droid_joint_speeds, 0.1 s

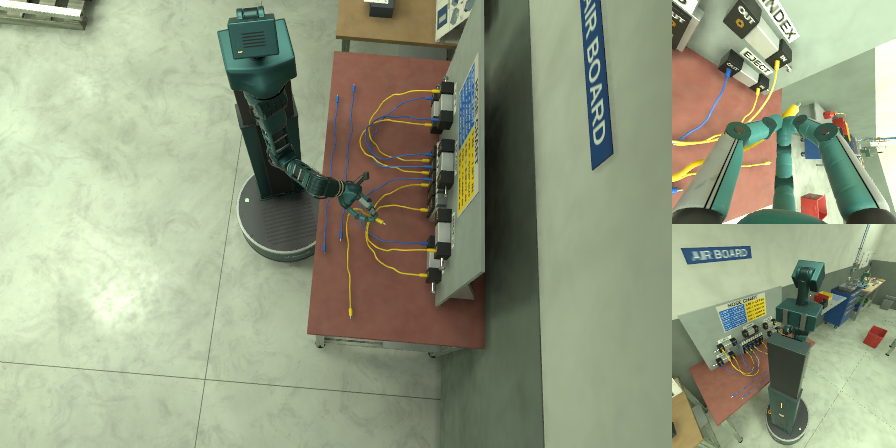R joints -23 0 129 45 -94 40, 436 276 324, 71 59 -38, 70 -54 47, 0, tips 0 -10 154, 5 3 152, -8 5 154. Torso joints 835. Base. Camera 973 -48 2122, -29 10 -95, 25 97 3

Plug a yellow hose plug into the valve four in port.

[-0.31, -0.16, -0.08, -0.05, 0.06, -0.05, 1.00, 0.000, 0.000, 0.000, 0.000, 0.000, 0.000, 0.000, 0.000, 0.000, 0.000, 0.000, 0.000, 0.00]
